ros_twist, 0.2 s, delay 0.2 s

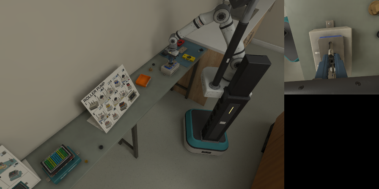R 163 510 991, 0 0 -100, 53 85 0, 12. Base. Camera -1085 603 1947, 65 8 -75, 13 -99 0

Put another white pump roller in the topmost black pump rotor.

twist: {linear: {x: 0.000, y: 0.001, z: -0.024}, angular: {x: 0.00, y: 0.00, z: 0.00}}
gripper: {position: 0.000}
cmd_vel: {linear: {x: 0.000, y: 0.000}, angular: {z: 0.00}}
